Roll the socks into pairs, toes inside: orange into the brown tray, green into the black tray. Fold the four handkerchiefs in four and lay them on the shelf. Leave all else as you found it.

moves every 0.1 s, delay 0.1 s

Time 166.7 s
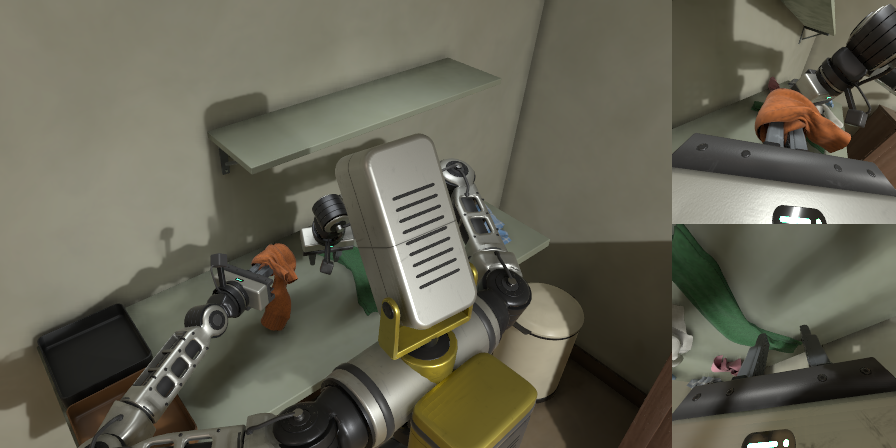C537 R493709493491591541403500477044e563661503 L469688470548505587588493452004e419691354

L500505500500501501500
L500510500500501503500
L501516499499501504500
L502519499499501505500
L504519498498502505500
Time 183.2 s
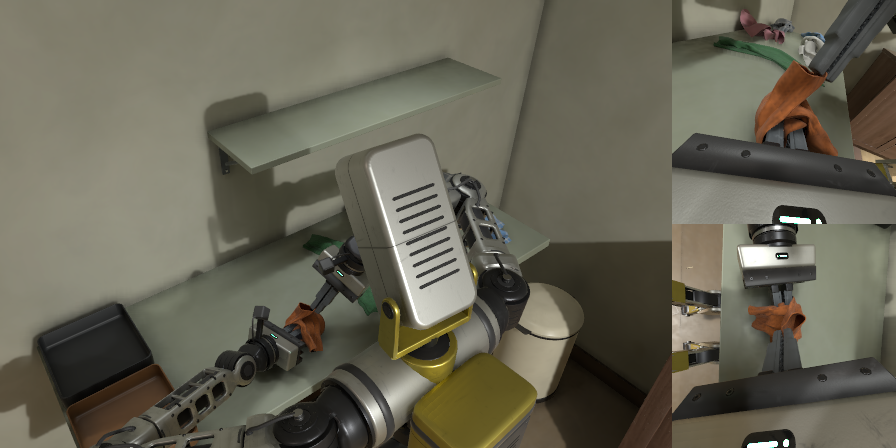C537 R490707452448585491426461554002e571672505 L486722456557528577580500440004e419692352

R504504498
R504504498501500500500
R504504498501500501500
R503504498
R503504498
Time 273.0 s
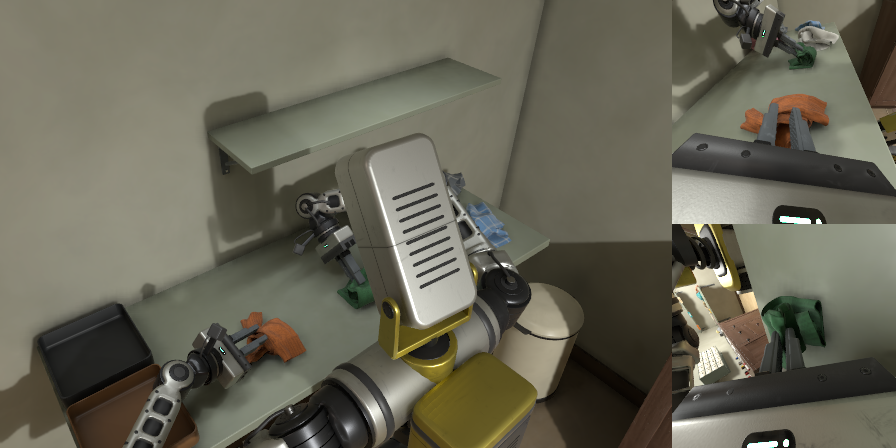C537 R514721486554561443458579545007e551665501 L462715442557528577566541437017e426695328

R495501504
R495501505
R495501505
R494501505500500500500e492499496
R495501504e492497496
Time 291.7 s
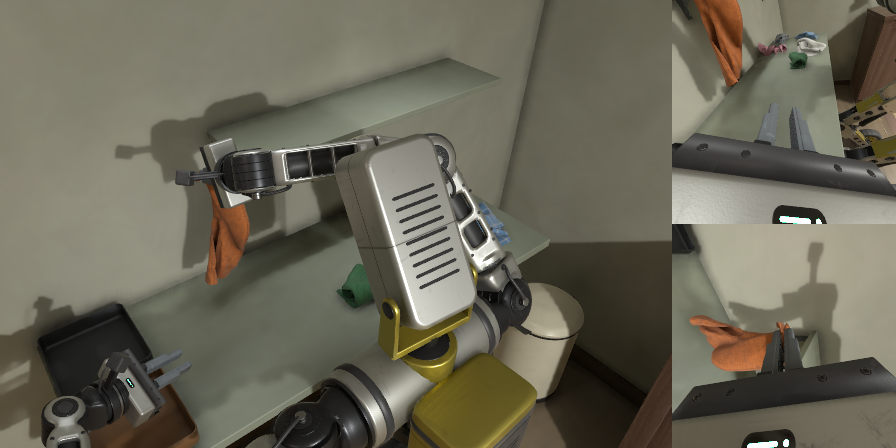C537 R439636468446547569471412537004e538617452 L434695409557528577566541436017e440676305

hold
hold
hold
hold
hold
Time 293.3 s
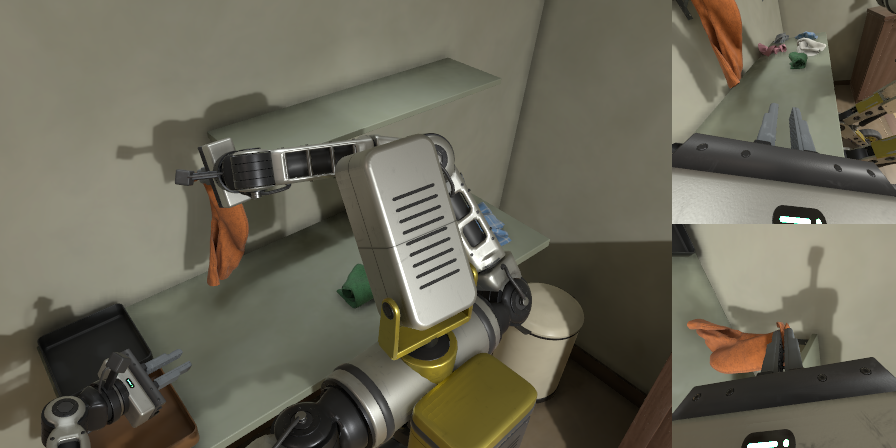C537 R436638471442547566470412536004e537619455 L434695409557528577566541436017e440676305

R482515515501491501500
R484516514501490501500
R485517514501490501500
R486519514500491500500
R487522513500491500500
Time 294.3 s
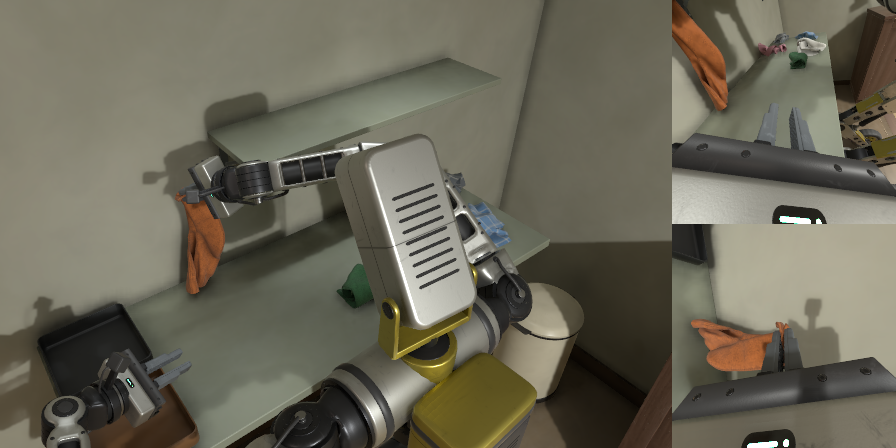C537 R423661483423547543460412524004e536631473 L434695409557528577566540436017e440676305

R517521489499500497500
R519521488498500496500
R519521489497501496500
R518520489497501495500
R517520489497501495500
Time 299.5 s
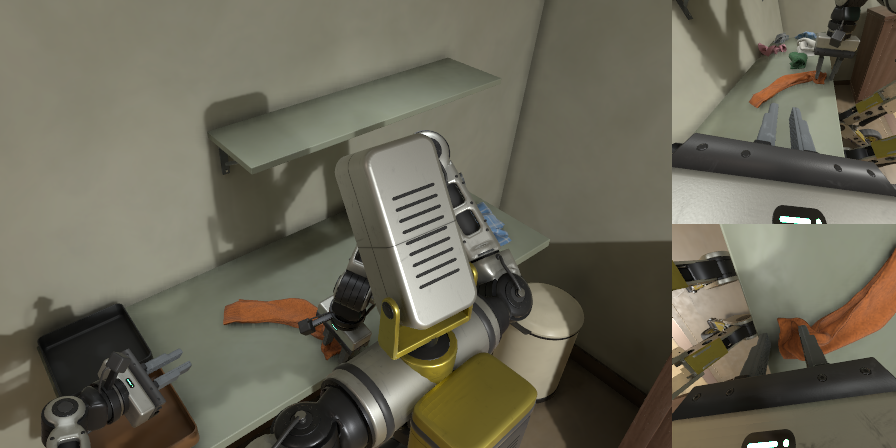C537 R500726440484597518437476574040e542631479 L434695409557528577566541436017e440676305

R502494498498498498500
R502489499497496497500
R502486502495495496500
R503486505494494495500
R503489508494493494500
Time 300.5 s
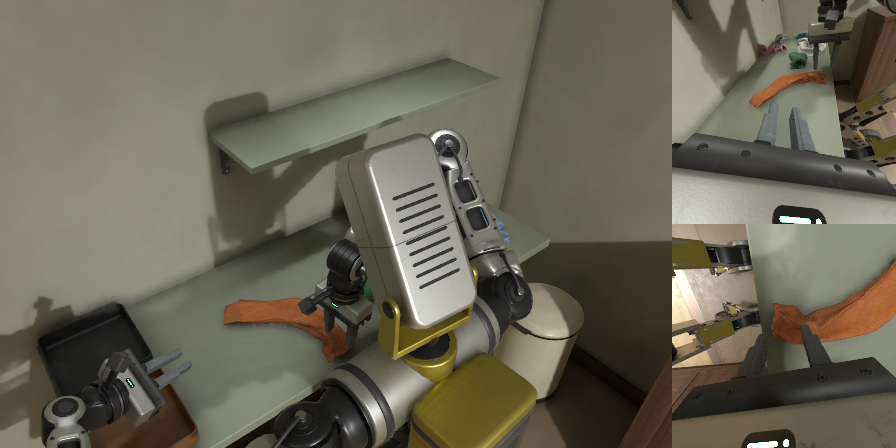C537 R502718442494600505425492566046e552635488 L434695409557528577566541436017e440676305

R500500500501503500500e500495496
R501501500501507500500e499494495
R501502499500510500500
R500503499500512500500
R500504499501513500500
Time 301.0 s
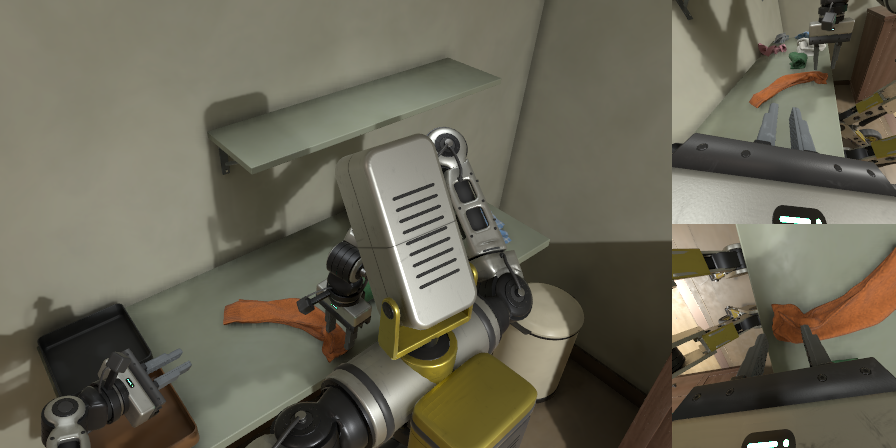C537 R503719442494600506435491576046e551633486 L434695409557528577566541436017e440676305

R501504499501513500500
R501505499500513500500
R501506499500512500500
R500507499500507500500
R500509499
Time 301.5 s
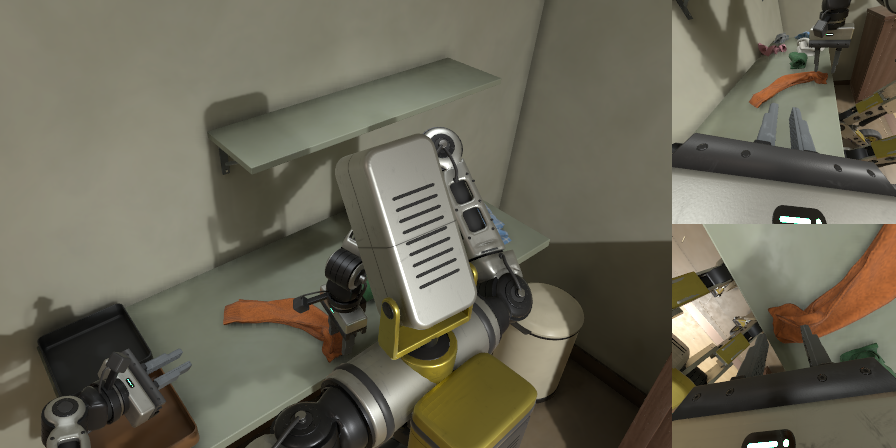C537 R503722442496600508453491588046e548632484 L434695409557528577566541436017e440676305

R501512500
R501513500
R500511500e493501497
R500508500
R500504500
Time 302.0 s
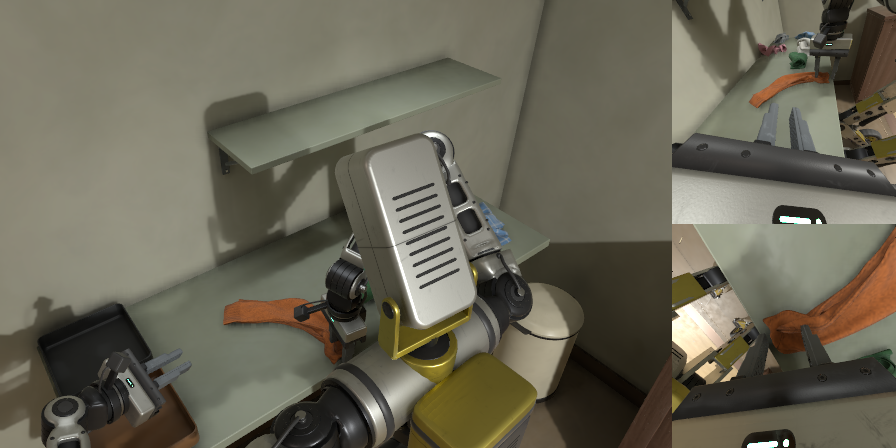C537 R503728442496600508453491588046e545634483 L434695409557528577566541436017e440676305

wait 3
R500501500
hold
hold
R500501500
hold
R500501500500500500495
hold
R499501501500500500495
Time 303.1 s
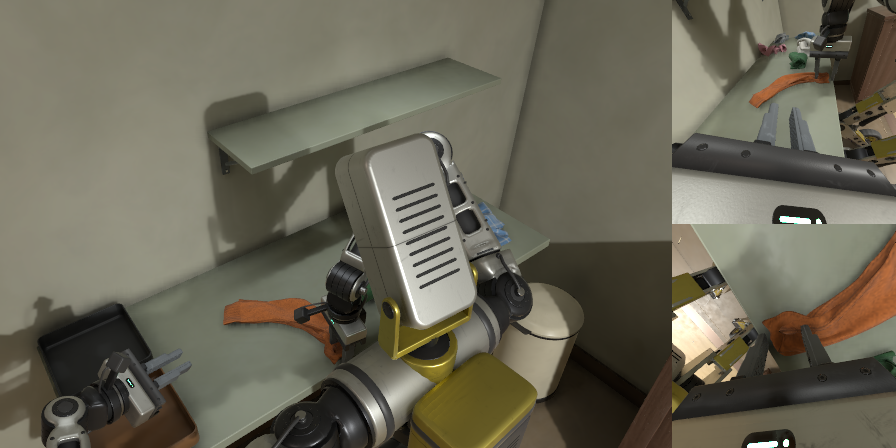C537 R503728442496600508453490588041e544634483 L434695409557528577566541436017e440676305

R499501502
R499501502500500500494
R499501503
R499502502500500500495
R499502503
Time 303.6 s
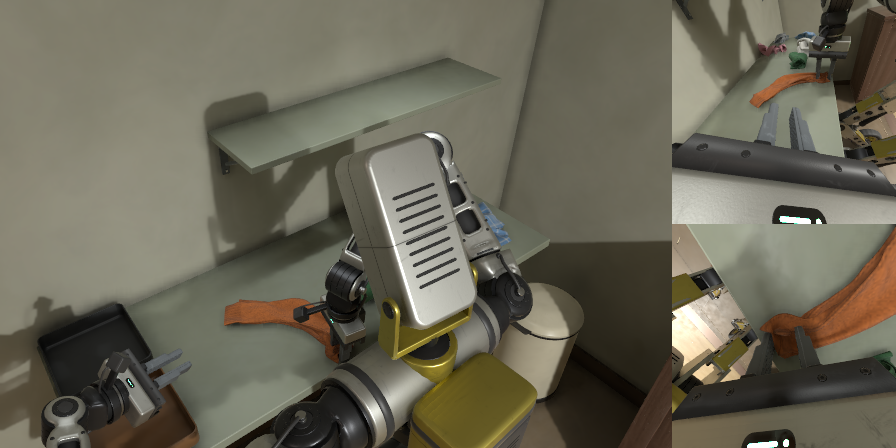C537 R503728443495599509453490588025e545634483 L434695409557528577566541436017e440676305

R499502502500500499495
R499502503
R499502502499500500495
R499502503
R499502502500500500494
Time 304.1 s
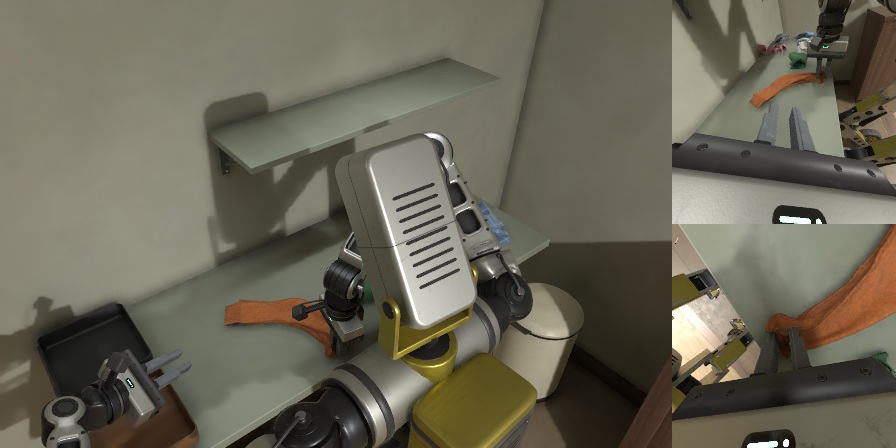C537 R502728444495600508453490588016e546635484 L434695409557528577566541436017e440676305

R499502503
R499502503500500499497
R499501503
R499501503500500500493
R498502503
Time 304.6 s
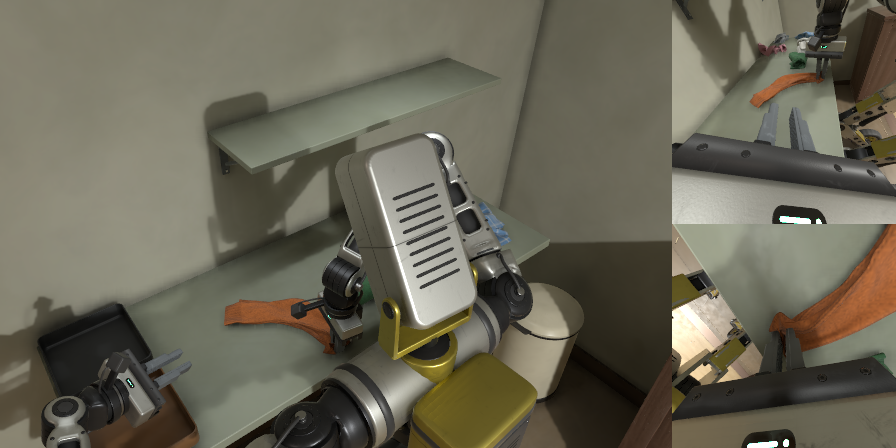C537 R501728445496600509453490588005e546635484 L434695409557528577566541436017e440676305

R499502503
R499501502
hold
hold
hold
hold
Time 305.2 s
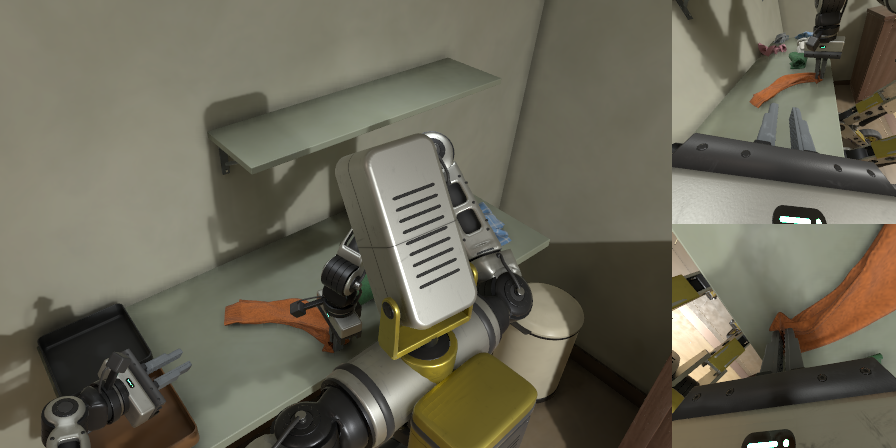C537 R501728445496600509453490588005e546635485 L434695409557528577566541436017e440676305

R501499501498498498500
R502497501495496497500
R503494501493494496500
R504492500491492495500
R504491501490491494500
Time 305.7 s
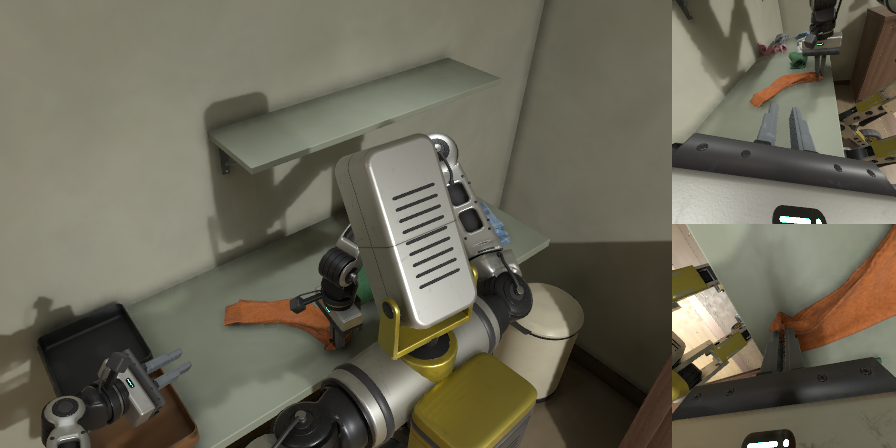C537 R502725446501600499445502583005e550639489 L434695409557528577566541436017e440676305

R504492502490492493500
R503492503491493493500
R502492504491493493500
R501493504491493492500
R499495505490493492500
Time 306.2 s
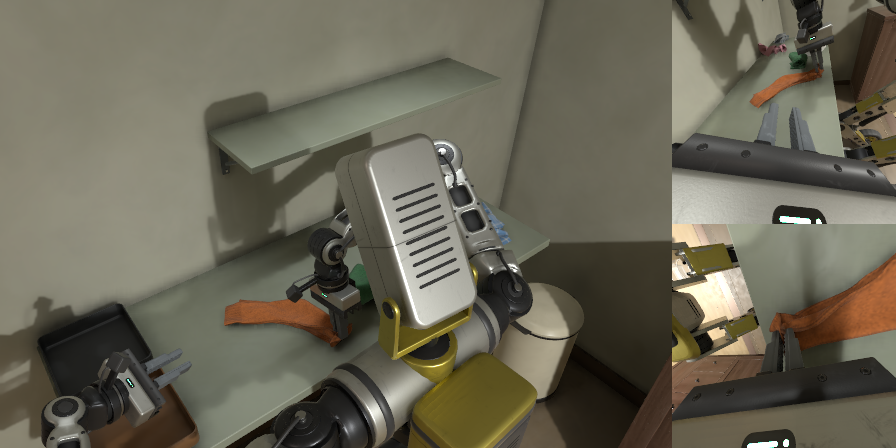C537 R504721448518596480435527571005e552646494 L434695409557528577566541436017e440676305

R497496505490494491500
R495497505491495491500
R493497505491496491500
R493497506491496490500
R493498506491496490500
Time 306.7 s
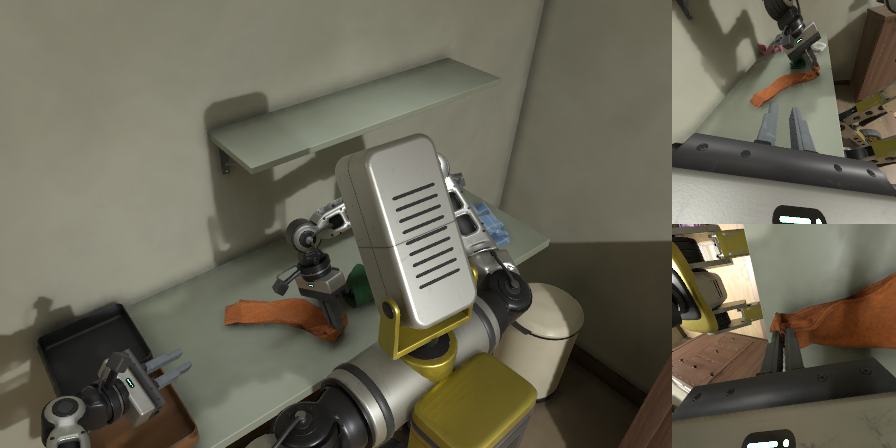C537 R500719451538586466436551558005e546654495 L434695409557528577566541436017e440676305

R492500506491497490500
R492502506491497490500
R492504506491498490500
R492505506492499491500e481515493
R493506506493499492500e481514492
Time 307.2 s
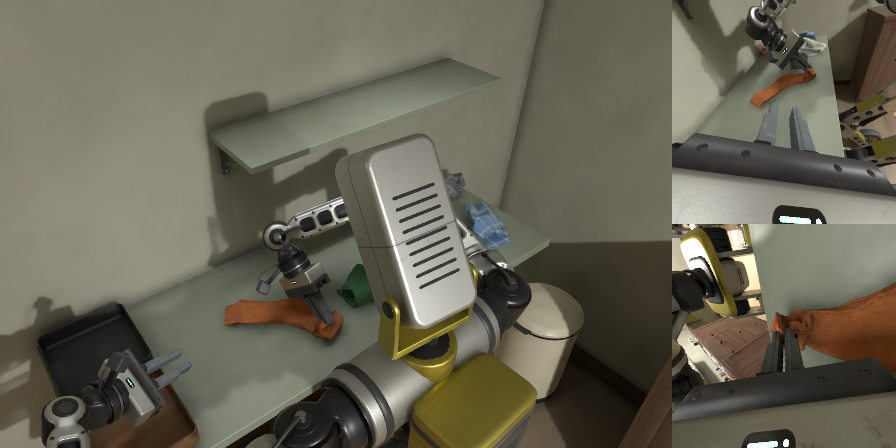C537 R496720454554571455446570546005e536663492 L434695409557528577566541436017e440676305

R494507506494499492500
R494508505494499493500
R495508504496500495500
R497506503498500497500
R499503501499500499500
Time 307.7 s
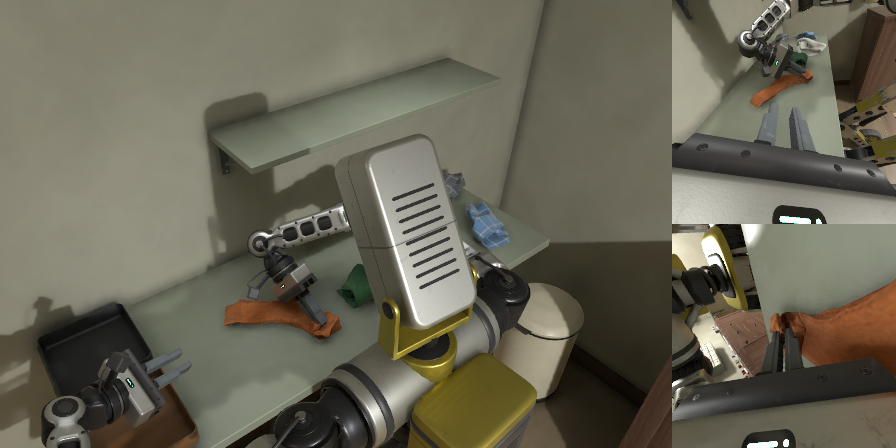C537 R493724456561562450453579540005e529670489 L434695409557528577566541436017e440676305

hold
hold
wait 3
R499499501
R498497502
R496495503
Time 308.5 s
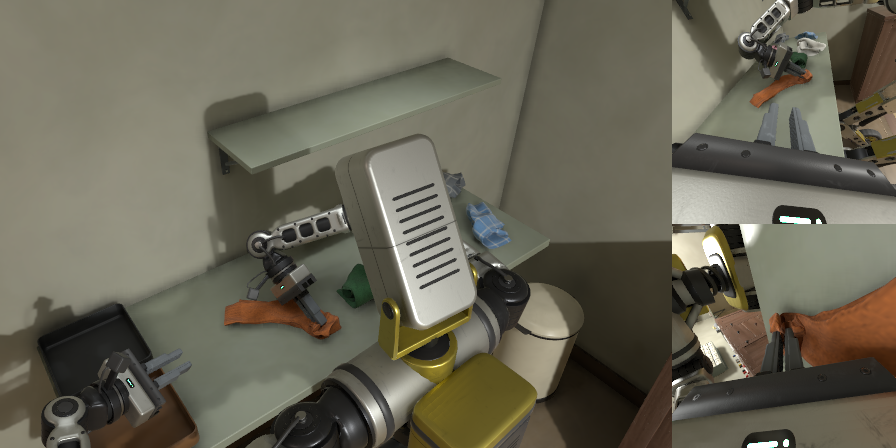C537 R493723457561562450453579540005e529670489 L434695409557528577566541436017e440676305

R496495503
R496497503
R495498504
R494500505
R494501505
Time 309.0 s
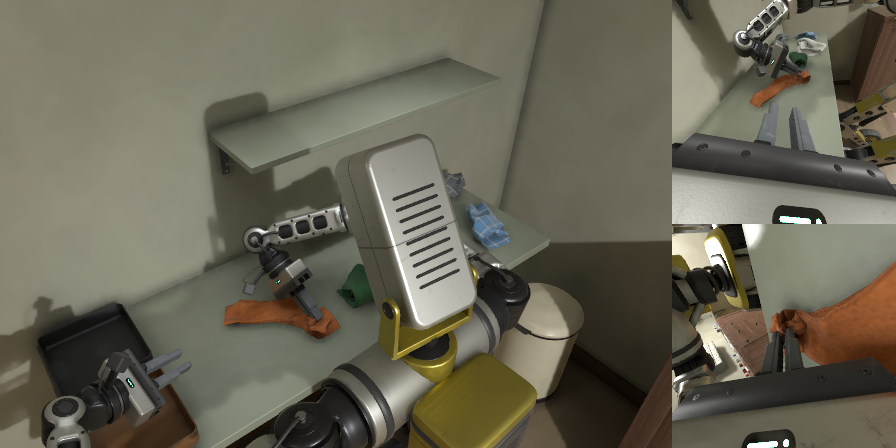C537 R490721459561562450453579540005e527671487 L434695409557528577566541436017e440676305

R496502504
R497502503
hold
hold
R500500500
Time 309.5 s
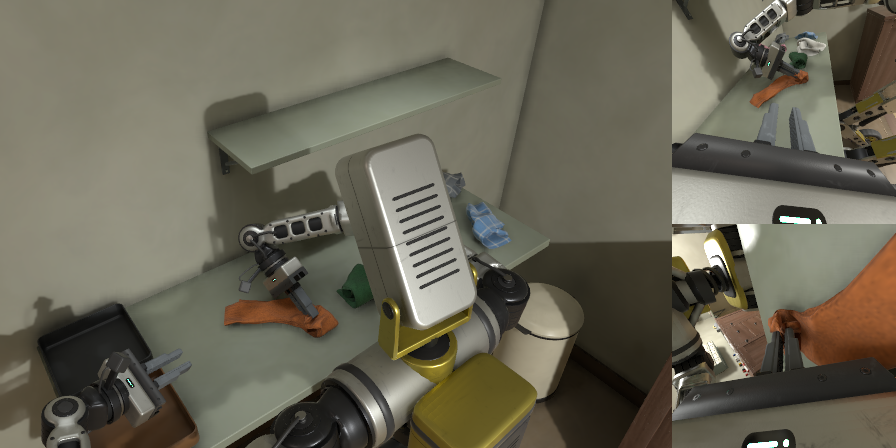C537 R488722460561562450453579540005e525672486 L434695409557528577566541436017e440676305

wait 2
R498501501499500500500
R497502503
R496502504e496499495
R497501503500500500510e495496495
R498500501500500501506
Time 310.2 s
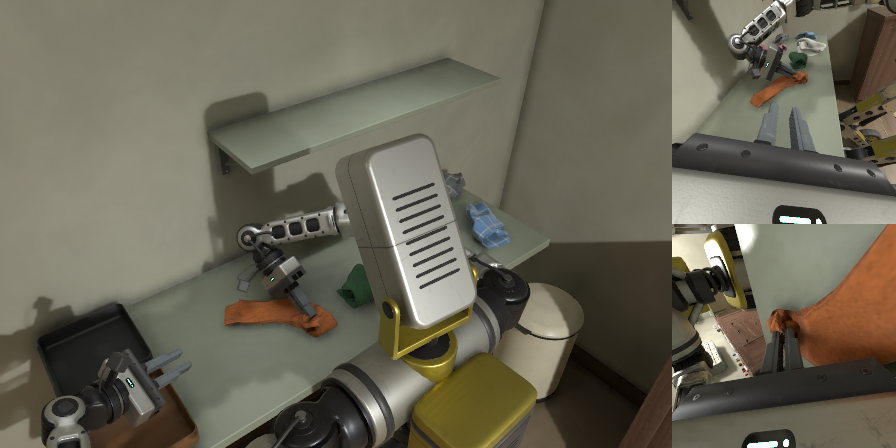C537 R487723462561561449453579539013e523672484 L434695409557528577566541436017e440676305

R500499499500500500512
R502497499
R502497499500500500505
R501498499
R501498499
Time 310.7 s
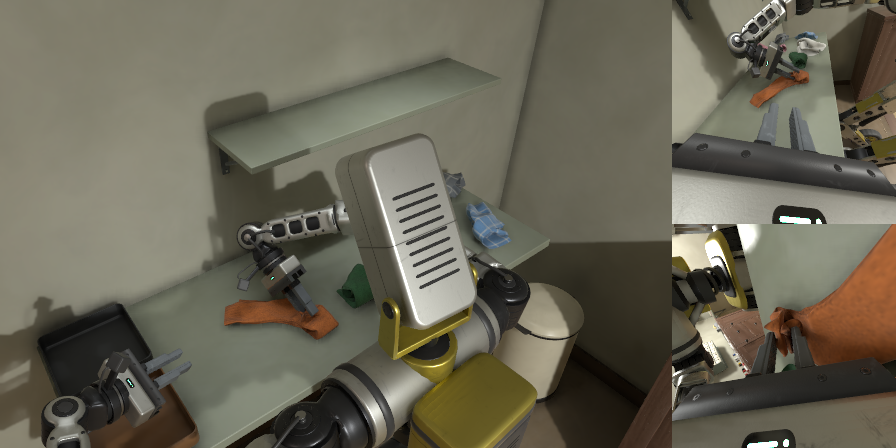C537 R487722461560561449453579539022e524671485 L434695409557528577566540436017e440676305

R501498499
hold
R498498502501500501500
R496495503503500503503
R496494503503500504500
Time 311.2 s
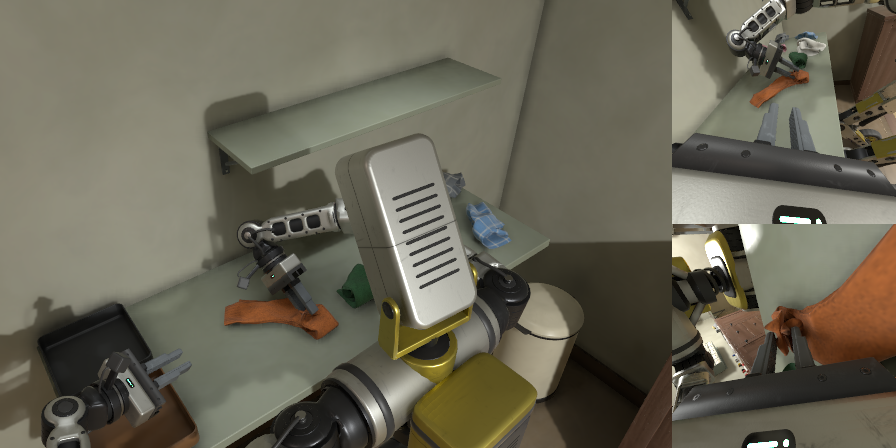C537 R487720462559564451450576541025e524669485 L434695409557528577566541436017e440676305

R496494504503500504500
R496494504503500503500
R496494503503500503503
R495493504503500503500
R496493504503500503500
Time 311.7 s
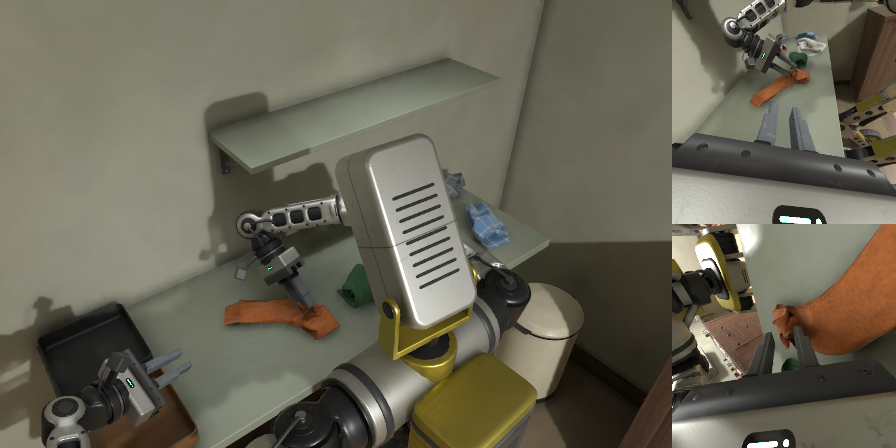C537 R484716464554571455446571545028e525665485 L434695409557528577566541436017e440676305

hold
R499499501500500501500
hold
hold
hold
R497499502502500502500
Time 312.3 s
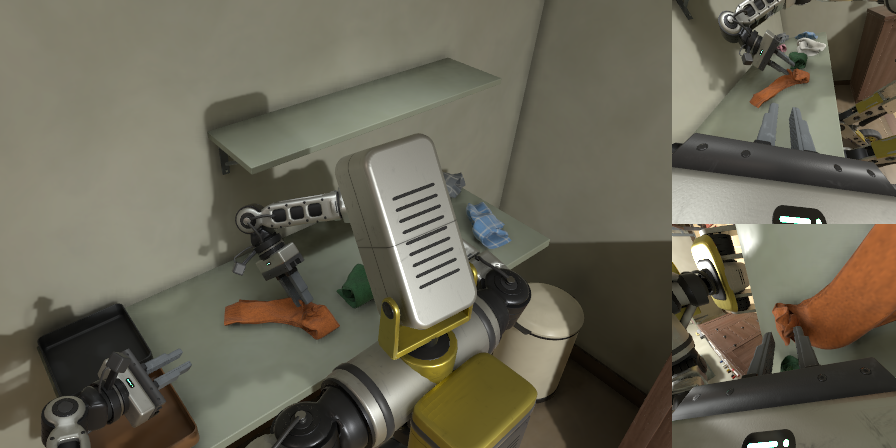C537 R484716464553572455445570546028e525664485 L434695409557528577566541436017e440676305

R495498504505500505505
R494497504508500508500
R495495504510500510504
R499492501510500511500
R503490498510500512504
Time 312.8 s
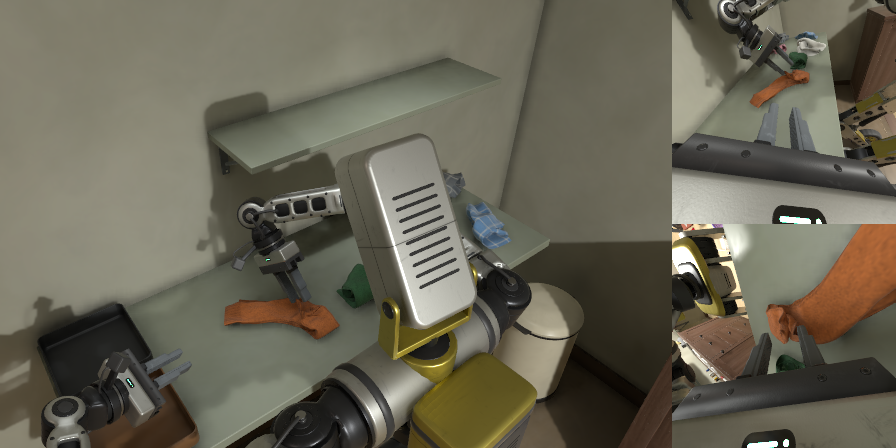C537 R481713466541585467435553555037e530656486 L434695409557528577566540436017e440676305

R505491496510500512500e523474505
R507492494509500511503e523476504
R508495494508500510500e522480504
R508498494508500510503
R508501493507500509500
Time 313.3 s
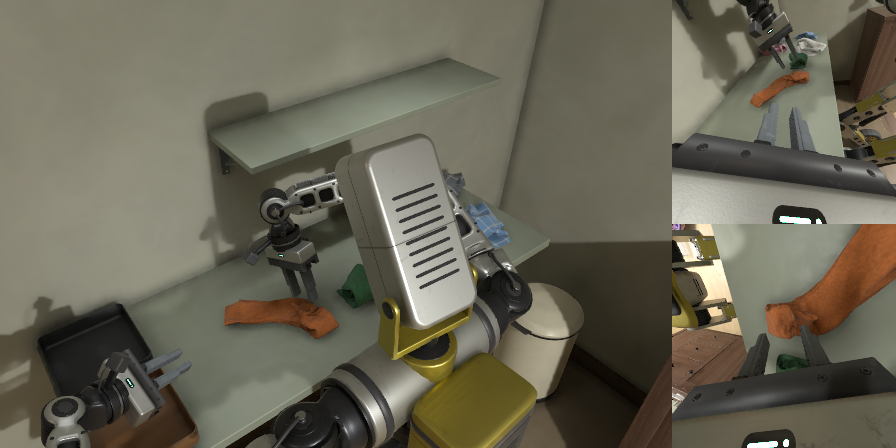C537 R485710463523595481427530561047e543644489 L434695409557528577566541436017e440676305

R509501491506500508503
R510502491507500507500
R510502491507500507503
R510503492506500508500
R510503493506500508500
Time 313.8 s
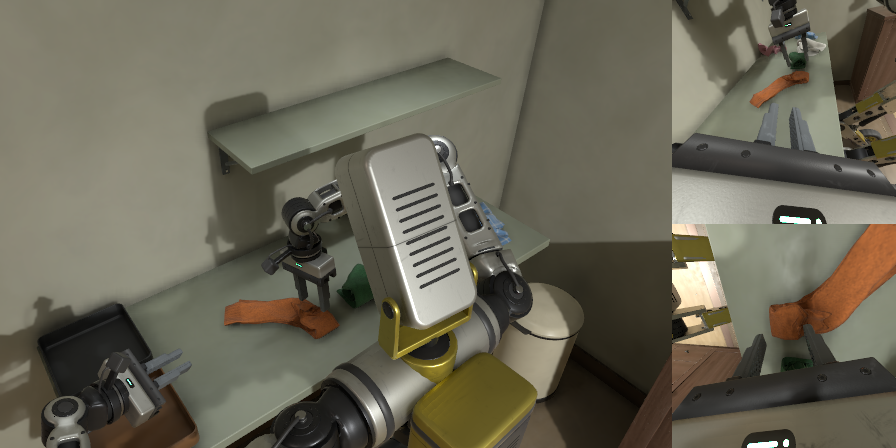C537 R491711458506600495423507564053e551638489 L434695409557528577566540436017e440676305

R509504493506501506500
R507506493505500505505
R507510494504500505500
R507512496504500505500
R504514498503500504500
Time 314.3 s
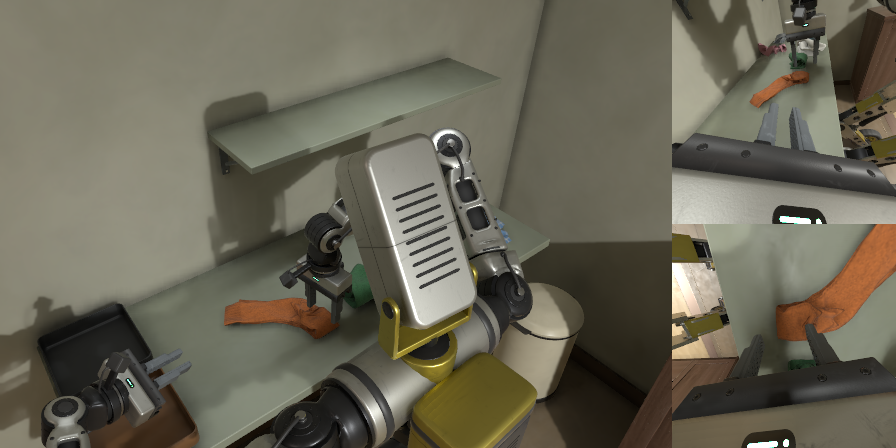C537 R495715455495600504423494564058e555635488 L434695409557528577566541436017e440676305

R501514500502500503500e497499498
R499515501502500502500
R498514502
R498515503
R497514503
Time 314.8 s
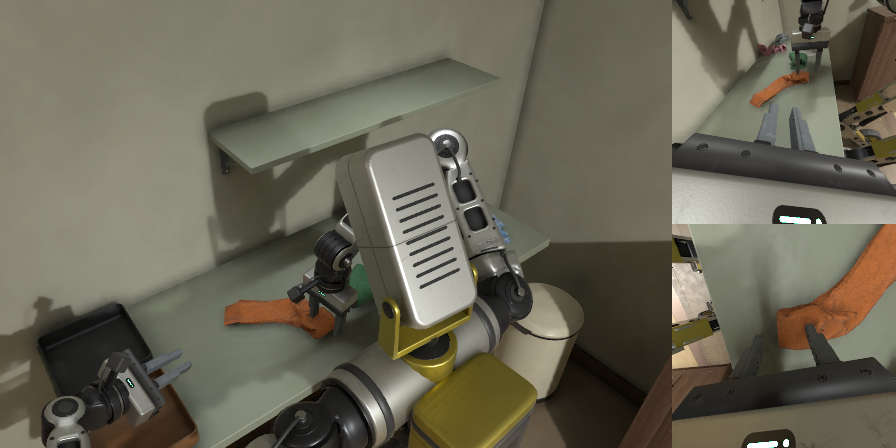C537 R495724456491599508424488564058e552636488 L434695409557528577566541436017e440676305

R497511502
R498508502
hold
R500501500
hold
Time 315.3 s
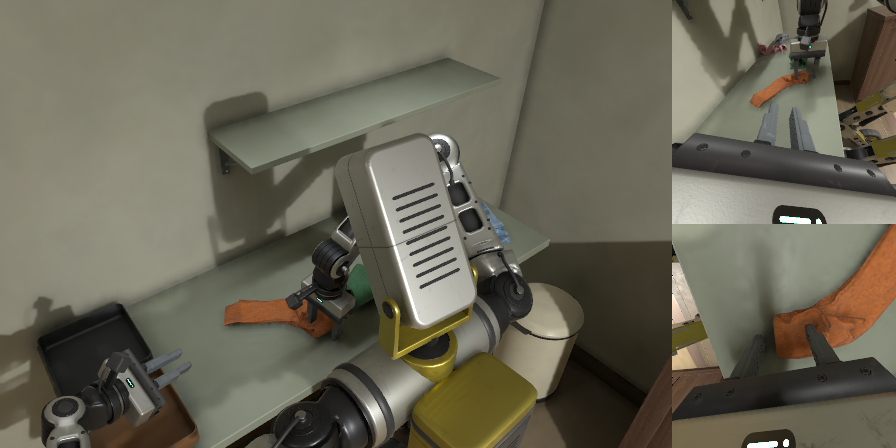C537 R494727456491599508424488564058e550638489 L434695409557528577566541436017e440676305

hold
hold
R500501500
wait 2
R500501500
hold
R500501500500500500494
R499501501
R499501502500500500490
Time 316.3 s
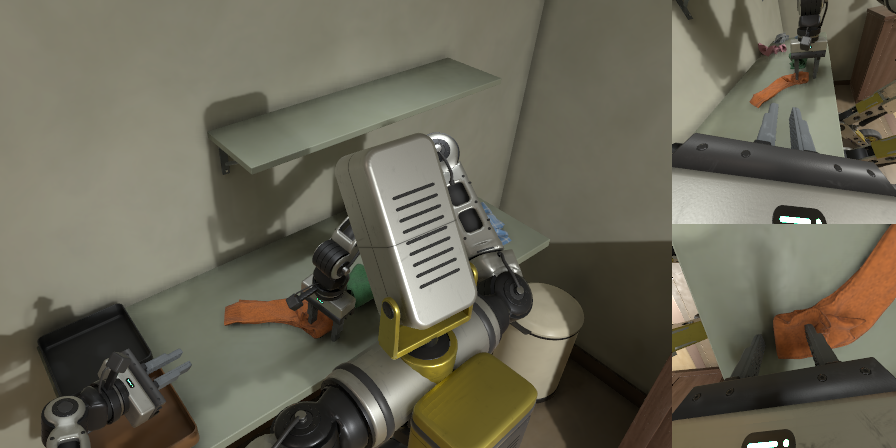C537 R493728457491599508424488564046e550638489 L434695409557528577566541436017e440676305

R499502502
R498501501500500500494
R498501502
R498501502500500500494
R498501502
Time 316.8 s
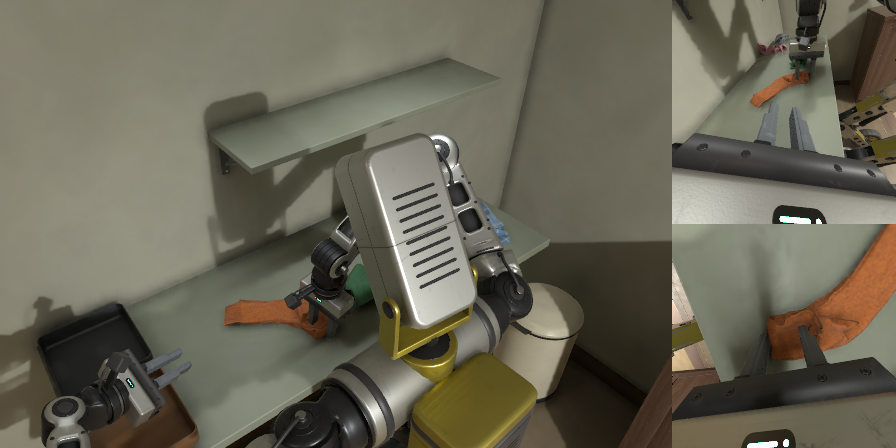C537 R492728458490599508424487564035e550638489 L434695409557528577566541436017e440676305

R498502501499500499494
R498502502
R498501502500500500494
R498501502
R498502502500500499494
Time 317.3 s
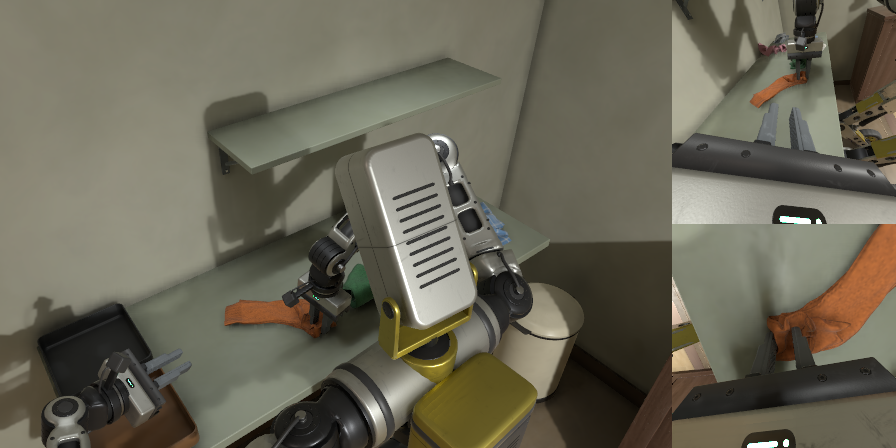C537 R491727458490599508424487564023e550639489 L434695409557528577566541436017e440676305

R498502502
R498502502500500500494
R498502502
R498502502500500500496
R498501502
